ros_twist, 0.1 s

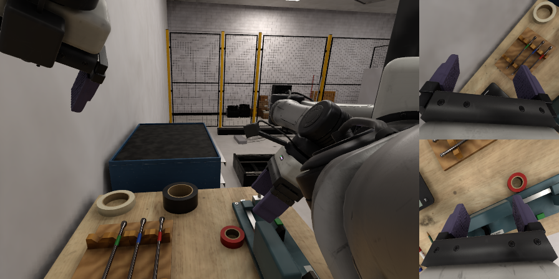R 230 140 1084, 38 39 -84, 71 -70 0, 74. L 285 463 1308, 61 34 -72, 9 -93 -36, 94. Base. Camera -3 437 1315, 78 -56 -30, -58 -82 1

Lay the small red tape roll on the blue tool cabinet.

right_twist: {linear: {x: 0.000, y: 0.000, z: 0.000}, angular: {x: 0.00, y: 0.00, z: 0.00}}
right_gripper: {position: 0.074}
left_twist: {linear: {x: 0.000, y: 0.000, z: 0.000}, angular: {x: 0.00, y: 0.00, z: 0.00}}
left_gripper: {position: 0.094}
cmd_vel: {linear: {x: 0.219, y: -0.134}, angular: {z: 0.62}}
